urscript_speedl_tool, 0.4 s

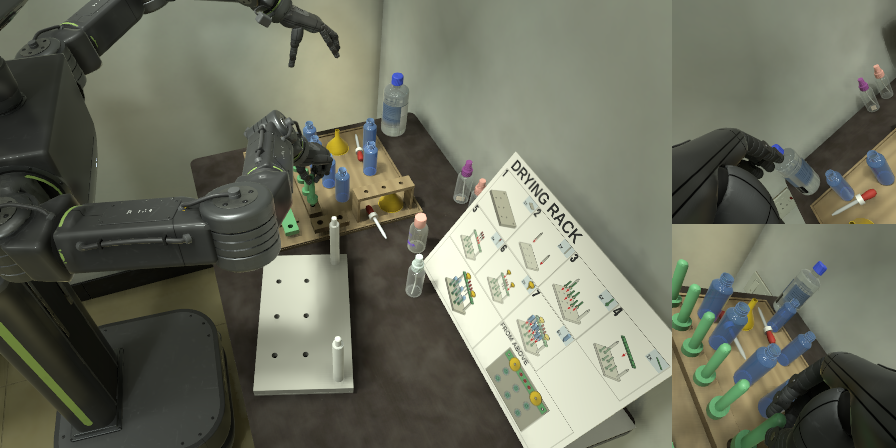R -59 767 814, 0 100 0, 72 0 70, 3, tips 12 31 104, 20 49 106, 5 45 104, -8 36 47, -19 35 43. L -54 611 1024, 12 99 -6, -97 10 -24, 81, tips 13 10 103, 18 -89 104, 3 -90 105, -11 -90 102, -24 -88 86. Base. Camera 875, -1 75 67, 100 1 0

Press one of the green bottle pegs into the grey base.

speedl(in_tool([-0.017, -0.036, -0.007, 0.00, 0.00, 0.00]), a=5) # right
rq_move(255) # right
set_thumb([0.000, 0.000, 0.000]) # right
set_index([0.000, 0.000, 0.000]) # right
set_middle([0.000, 0.000, 0.000]) # right
set_ring([0.000, 0.000, 0.000]) # right
set_little([0.000, 0.000, 0.000]) # right
speedl(in_tool([0.000, 0.000, 0.000, 0.00, 0.00, 0.00]), a=5) # left
rq_move(0) # left
set_thumb([0.000, 0.000, 0.000]) # left
set_index([0.000, 0.000, 0.000]) # left
set_middle([0.000, 0.000, 0.000]) # left
set_ring([0.000, 0.000, 0.000]) # left
set_little([0.000, 0.000, 0.000]) # left
set_base([0.000, 0.000, 0.000])
